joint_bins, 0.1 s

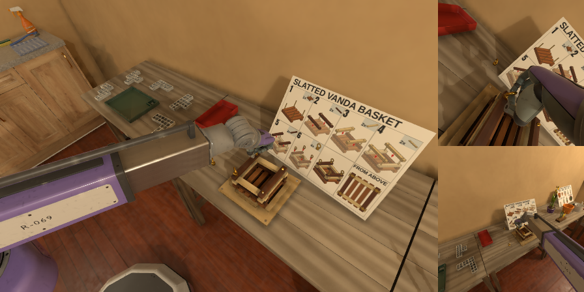R joints 28 80 163 19 -48 -32, 718 -290 881, -1 1 -100, 100 -8 -1, 0, tips 17 39 103, 19 56 102, 6 36 87, -8 31 79, -18 32 71. Torso joints 697. Base. Camera 262 -527 1485, 51 45 -73, 54 -83 -14

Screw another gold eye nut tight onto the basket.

121 128 126 88 127 193 0 128 128 128 129 128 128 128 128 128 128 128 128 128 128 128 128 128 128 128
